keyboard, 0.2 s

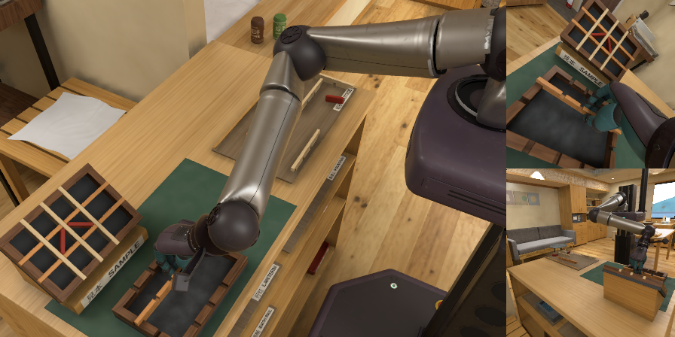R -135 774 464, -2 100 1, -86 -2 50, 5, tips 15 37 124, 24 57 125, 6 56 125, -10 41 59, -21 41 53. Base. Camera 810, 0 73 69, 100 0 0

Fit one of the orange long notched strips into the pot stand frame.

> a2 w1 x5
